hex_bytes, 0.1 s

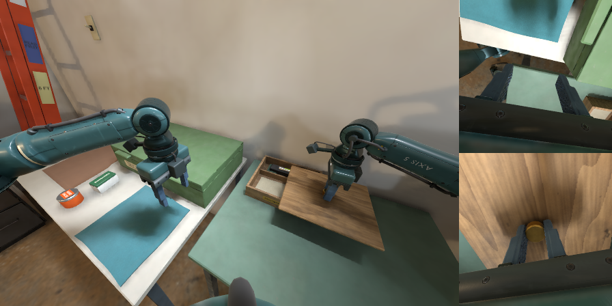R 310 377 328, 0 100 -1, 47 0 88, 26. L -148 317 282, 0 100 0, 49 0 87, 65. Base. Camera 480, 0 56 83, 100 0 0

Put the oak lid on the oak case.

8F187D7FE800800800FFA80080080080080080067C800800800
